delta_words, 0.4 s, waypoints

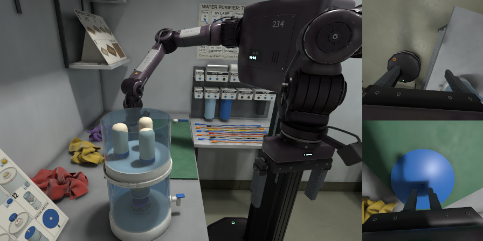R -202 480 865, 0 100 -1, 88 0 -47, 26. L 210 276 321, 0 100 1, -98 0 -19, 110. Base. Camera 1322, 1 36 93, 100 -3 0

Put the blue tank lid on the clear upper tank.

R right 1 down 34 L right 0 B500500500
